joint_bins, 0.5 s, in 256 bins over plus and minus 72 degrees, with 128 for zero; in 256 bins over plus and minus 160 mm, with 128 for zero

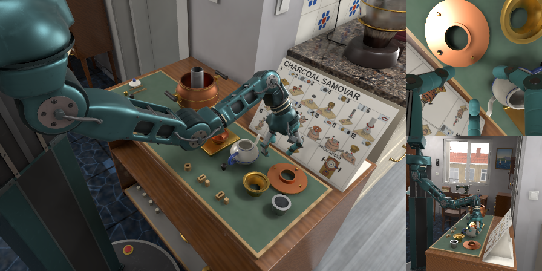R joints -54 47 62 -34 -87 -126, 461 426 103, 0 0 -100, -100 9 0, 65, tips 0 -41 152, 35 20 152, -36 21 152. Torso joints 633. Base. Camera 475 -305 778, -26 70 -67, 94 35 0

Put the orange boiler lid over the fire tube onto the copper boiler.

139 134 104 123 136 150 114 128 128 128 128 128 128 128 128 128 128 128 128 128
